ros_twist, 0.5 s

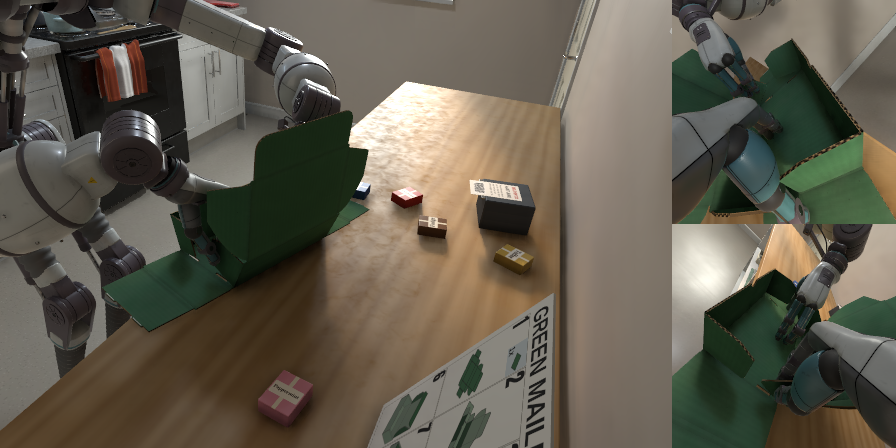R 659 -194 911, 23 -9 -97, 32 95 -1, 0, tips 21 45 153, 28 62 154, 6 63 154. L 697 9 870, 21 -5 -98, 19 98 -1, 119, tips 23 10 151, 30 -130 153, 6 -130 154. Base. Camera 1086 -780 1416, -29 80 -52, 92 38 7

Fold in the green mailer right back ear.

right_twist: {linear: {x: -0.013, y: 0.003, z: -0.010}, angular: {x: 0.31, y: 0.27, z: 0.02}}
right_gripper: {position: 0.000}
right_thumb: {thumb_x: 0.000, thumb_y: 0.000, thumb_z: 0.000}
right_index: {index_x: 0.000, index_y: 0.000, index_z: 0.000}
right_middle: {middle_x: 0.000, middle_y: 0.000, middle_z: 0.000}
left_twist: {linear: {x: 0.000, y: 0.000, z: 0.000}, angular: {x: 0.00, y: 0.00, z: 0.00}}
left_gripper: {position: 0.117}
left_thumb: {thumb_x: 0.000, thumb_y: 0.000, thumb_z: 0.000}
left_index: {index_x: 0.000, index_y: 0.000, index_z: 0.000}
left_middle: {middle_x: 0.000, middle_y: 0.000, middle_z: 0.000}
cmd_vel: {linear: {x: 0.000, y: 0.000}, angular: {z: 0.000}}
